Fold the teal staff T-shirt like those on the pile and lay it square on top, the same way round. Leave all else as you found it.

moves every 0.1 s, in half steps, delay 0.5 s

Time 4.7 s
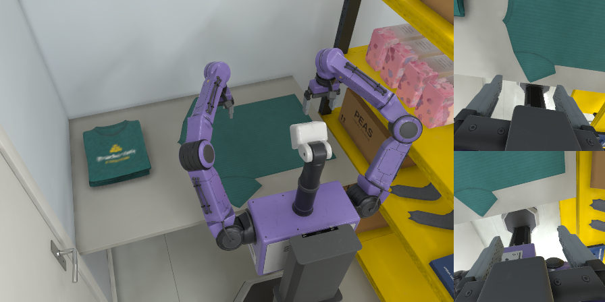C548 R582747519500600500597500525094e645731480 L490768526500600500597500525084e473728445

L543600426500500498495e428536481
L543602424e432540488
L543604424500500498494e440540492
L545604424e456532496
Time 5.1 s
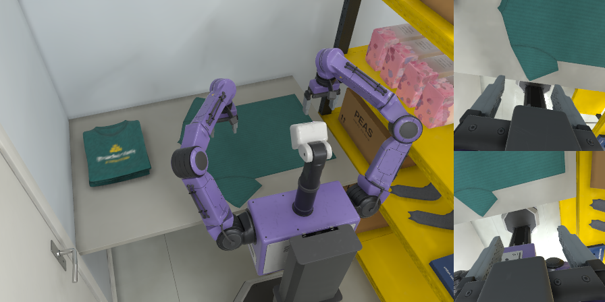C548 R582747519500600500597500525094e646731480 L495781517499600500597501525075e467727438

L545602424500500500496e472522496
L545600424e484514500
L543596426500500500496
L540592430
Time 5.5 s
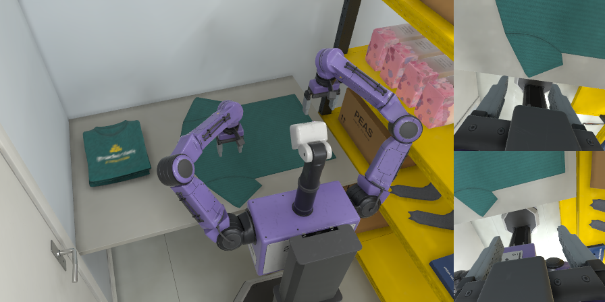C548 R582747519500600500597500525094e646731480 L501796507500600500597500525064e459732435

L538588434498502498497
L534580440
L532574446500500498497e510500522
L528564452e512500524
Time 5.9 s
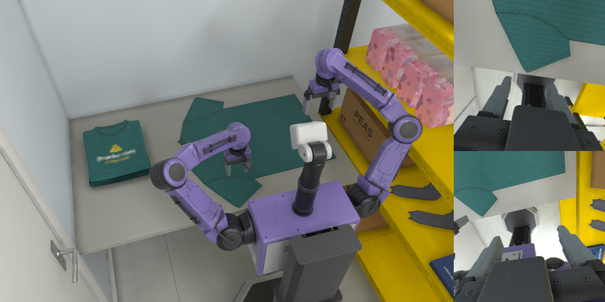C548 R582747519500600500597500525094e645731480 L509814493499600501597501526056e453736435

L524554458
L516536470
hold
hold
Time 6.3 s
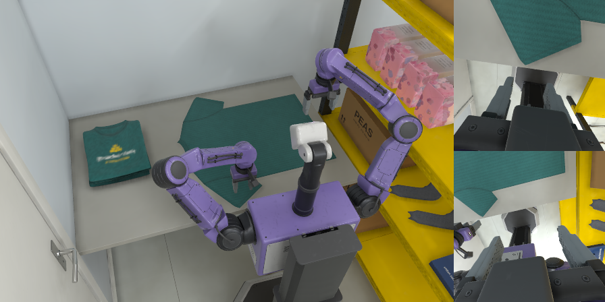C548 R582747519500600500597500525094e645731480 L515827484500600500597500525050e455736438

L500502498
hold
hold
R500502500
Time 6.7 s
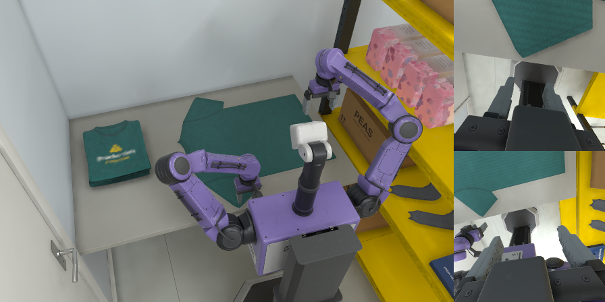C548 R582747519500600500597500525094e646731480 L517834478500600500597500526050e456735440

R496512502496502500500
R490530506490506498500e492498504
R480556512480512498500e486498506
R472584518474518498500e478496508
R468612528468524500500e474498514
R470638538466530502500e470498516
